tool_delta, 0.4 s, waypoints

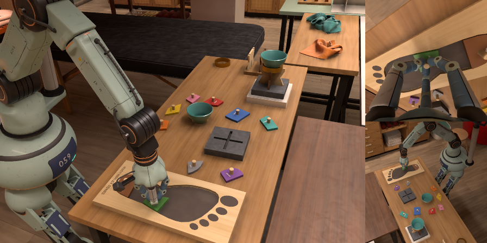R -124 679 594, 2 100 1, -17 0 98, 6, tips 0 -9 146, 9 6 146, -11 6 146. Base. Camera 1570, -4 58 81, 100 7 0

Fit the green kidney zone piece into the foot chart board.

R500499501500500500494t500514492i480491487m520489487
